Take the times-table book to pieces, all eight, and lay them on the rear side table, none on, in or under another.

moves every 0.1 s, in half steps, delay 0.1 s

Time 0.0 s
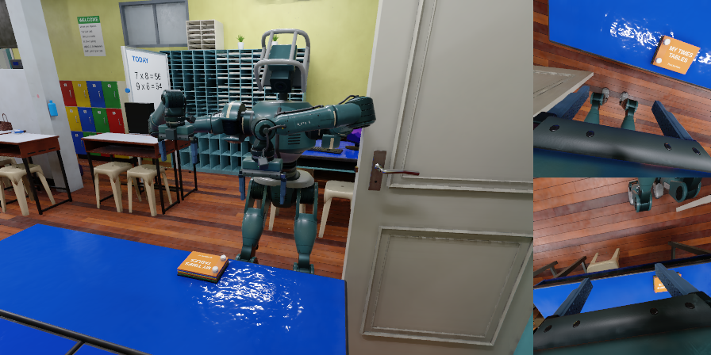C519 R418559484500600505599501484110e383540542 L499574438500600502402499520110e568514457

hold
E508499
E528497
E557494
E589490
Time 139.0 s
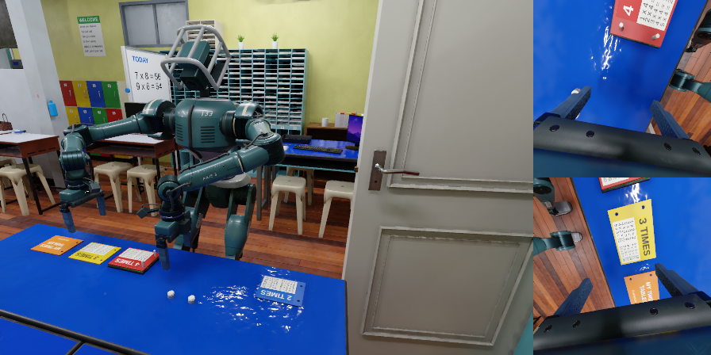C519 R346605455505600500478501402110e311547517 L434612417503600500525499597104e501540446

R482478525 L423498519
R482480525 L423498519
R481480523 L425498518
R481478523 L425502518e434502504
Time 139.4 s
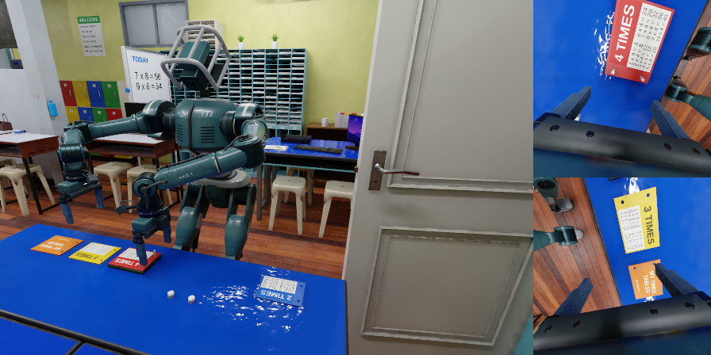C519 R342600460505600500478501402110e307545523 L416611421503600500525499597104e486542444

R481478523 L430506519e431502505
R482480525 L436508518
R482480525 L455514512
R481478523 L474524506
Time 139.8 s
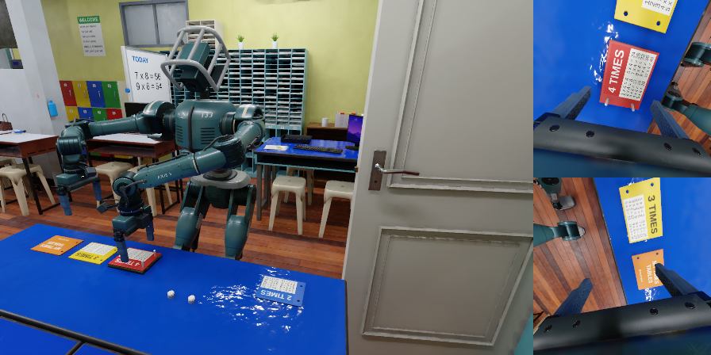C519 R338595466505600500478501402110e304543529 L402613425503600500525499597104e472543446

R481476523 L484530503
R481478521 L486530504
R484482518 L491524504
R490488513 L494516500
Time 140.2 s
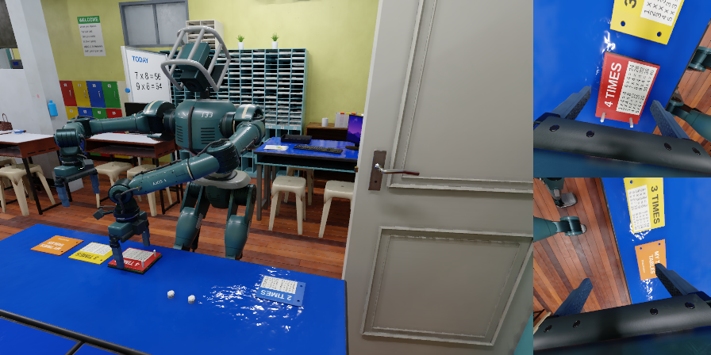C519 R334590471505600500478501402110e302541535 L398619426503600500525499597104e466547448

R496494506 L496508502
hold
hold
hold
L500502500
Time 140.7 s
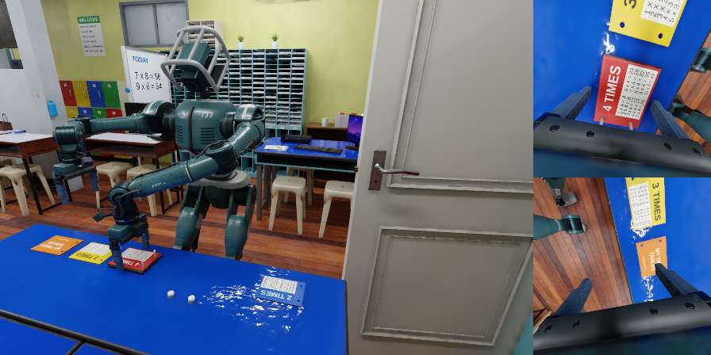C519 R333589472505600500478501402110e302540537 L397621426502600500525499597104e465548448

L500504500
L501504502
L501504502
L501506502
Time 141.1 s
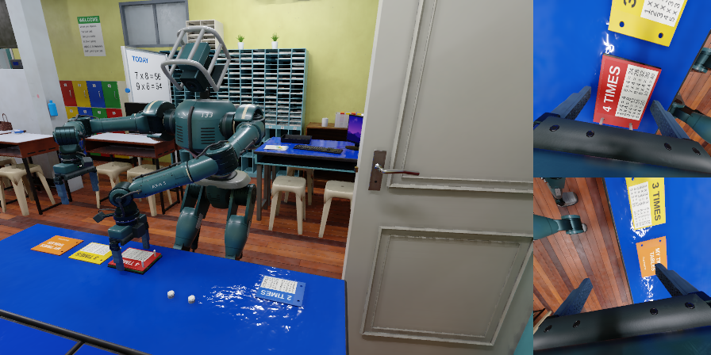C519 R333589472505600500478501402110e302540537 L397621426502600500525499597104e465549448

L501506502
L501504502500502500500
L500504500
L500502500
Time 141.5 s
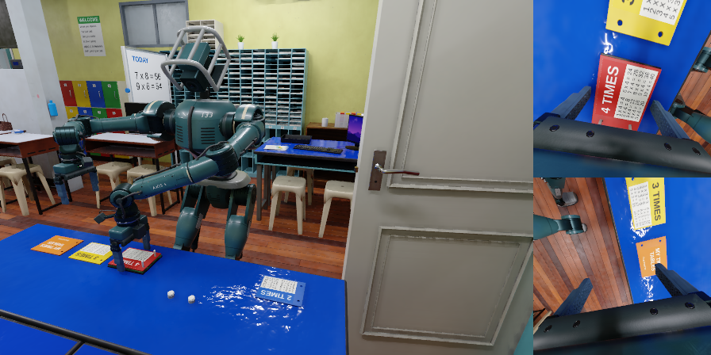C519 R333589472505600500478501402110e302540537 L398623427502600500526499597104e465549448

hold
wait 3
L500498500
hold
hold
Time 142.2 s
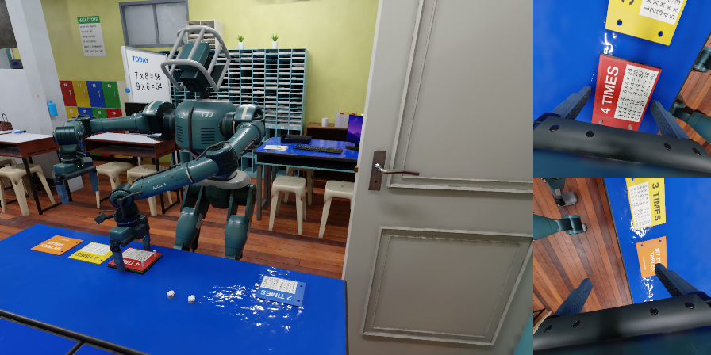C519 R333589472505600500478501402110e302541537 L398623427502600500526499597104e465550448

hold
L500498500
hold
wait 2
L500500500500500500495
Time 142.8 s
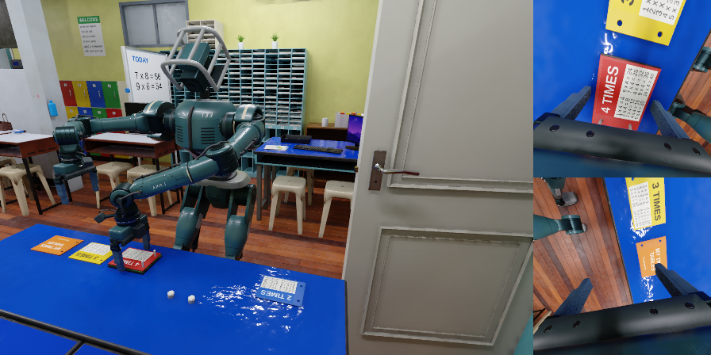C519 R333589472505600500478501402110e302541537 L398622427502600500526499597104e465549448

hold
L500500500500500500495
L500500500500500500495
L500500500500500500495
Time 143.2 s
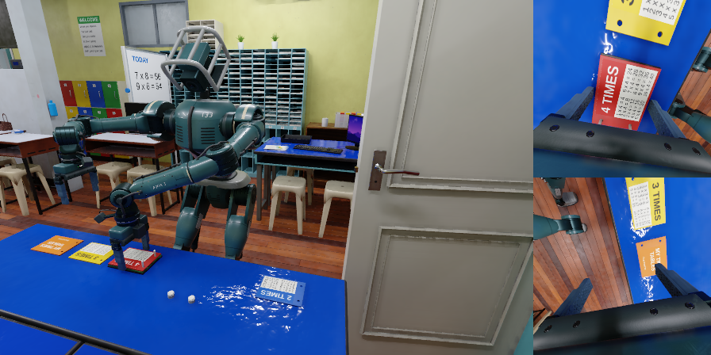C519 R333589472505600500478501402110e302541537 L398622427502600500526499597094e465549448

L500500500500500500495
L500500500500500500495
hold
hold
L500500500500500500495
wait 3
L502498499
L500494500
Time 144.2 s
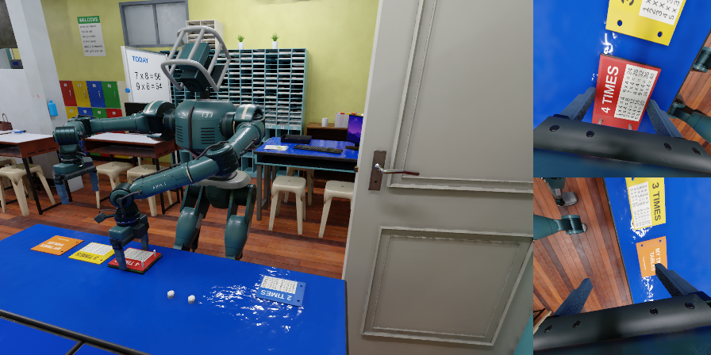C519 R333589472505600500478501402110e302541537 L398622427502600500526499597089e465549448

L500490500
L500488500
L500490500
L498490501
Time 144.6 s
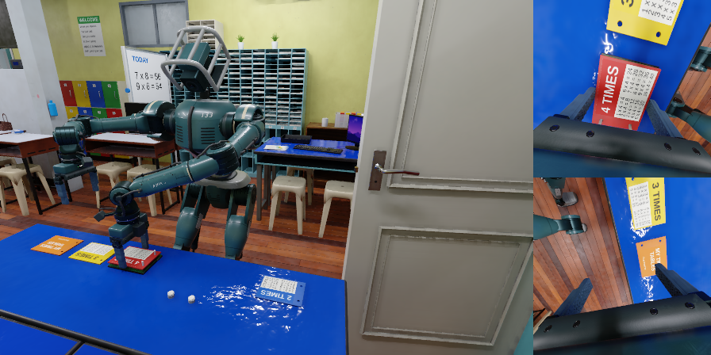C519 R333589472505600500478501402110e302541537 L398620427502600500526499597089e466548448

L500490500
L500490500
L500490500
L500490500
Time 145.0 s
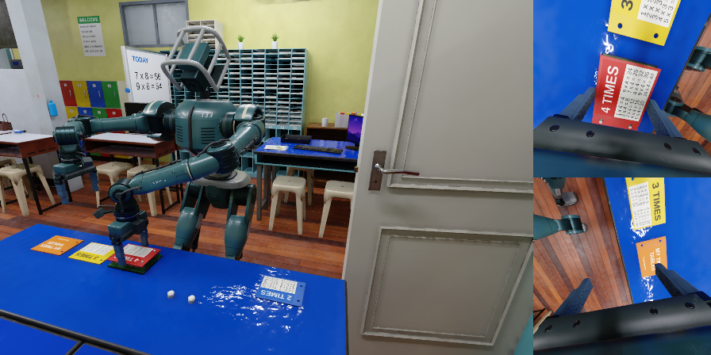C519 R333589472505600500478501402110e302541537 L398618427502600500526499597089e466547448

L500490500
L500490500
L500488500
L500488500
